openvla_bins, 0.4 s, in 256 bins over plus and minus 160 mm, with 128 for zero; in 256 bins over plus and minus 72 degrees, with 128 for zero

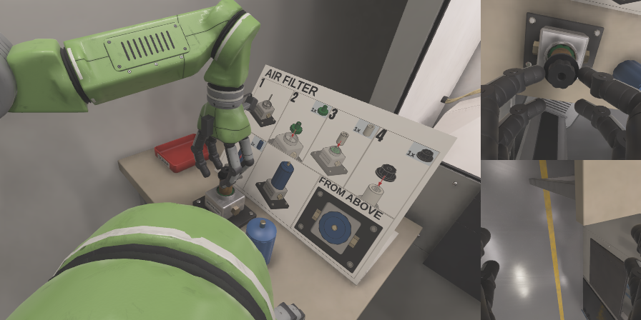R 19 227 272, 19 66 73, 76 -57 31, 126, tips 18 -74 147, 18 74 147, -18 74 147, -18 -74 147. L -37 24 539, -8 81 58, 77 42 -48, 30, tips 18 23 147, 18 -23 147, -18 -23 146, -18 22 147. Base. Camera 1338, 8 -81 -58

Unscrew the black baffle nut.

128 128 128 128 128 128 255 128 128 128 128 128 128 128 128 128 128 128 128 123 123 134 122 185 169 58 128 128 128 128 128 128 128 128 128 128 128 128 128 128 128
